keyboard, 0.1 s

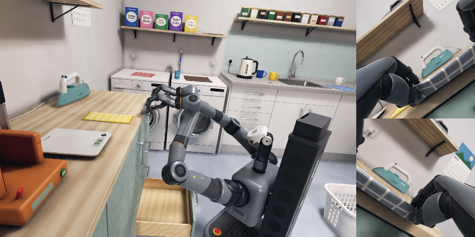R -109 349 1192, -72 69 7, -69 -72 7, 2, tips 16 40 124, 24 57 126, 6 58 126, -13 48 121. L -109 349 1016, -73 68 6, 68 73 -7, 1, tips 18 -45 123, 25 -65 124, 6 -61 126, -13 -55 120. Camera 1282, 3 36 93, 100 -9 0

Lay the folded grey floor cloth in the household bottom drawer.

R> d10 r1 w1 l1 x2 L> d10 r2 l1 x1
